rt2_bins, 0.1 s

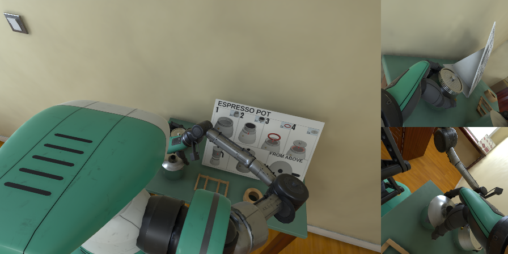R 378 -13 83, 0 0 -100, -21 98 0, 96, tips 15 -11 123, 24 105 124, 6 106 125, -10 40 66, -21 39 60. L 533 11 45, -34 -90 -26, -94 35 -1, 78, tips 15 1 125, 21 -90 126, 4 -95 125, -13 -96 122, -27 -92 108. Base. Camera -124 -202 876, 66 16 -74, 29 -96 4

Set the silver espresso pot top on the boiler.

0 128 128 128 128 128 128 25 128 125 127 128 125 128 128 124 128 128 128 128 128 128 128 128 128 128 128 128 128 87 128 128 128 128 128 128 128 128 128 128 128 128 128 128 128 128 128 128
